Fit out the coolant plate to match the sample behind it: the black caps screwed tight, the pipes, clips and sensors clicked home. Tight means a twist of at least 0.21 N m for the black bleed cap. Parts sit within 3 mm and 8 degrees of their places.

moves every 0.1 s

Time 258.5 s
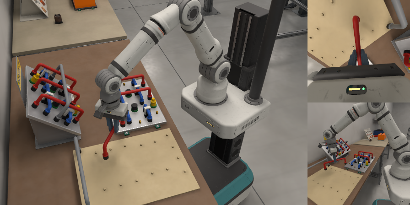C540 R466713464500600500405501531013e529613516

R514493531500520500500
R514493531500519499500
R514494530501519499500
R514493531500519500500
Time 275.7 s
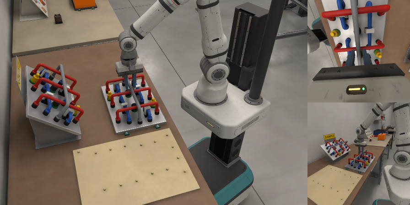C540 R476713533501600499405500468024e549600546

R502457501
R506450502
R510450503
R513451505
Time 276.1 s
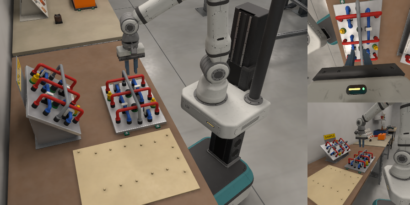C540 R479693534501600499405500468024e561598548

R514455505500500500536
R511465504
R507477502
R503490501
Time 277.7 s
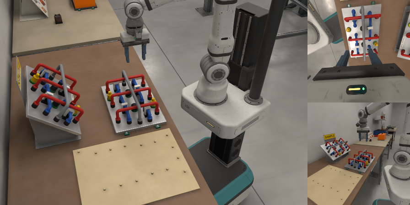C540 R483680535500600499405500468060e571598550

done
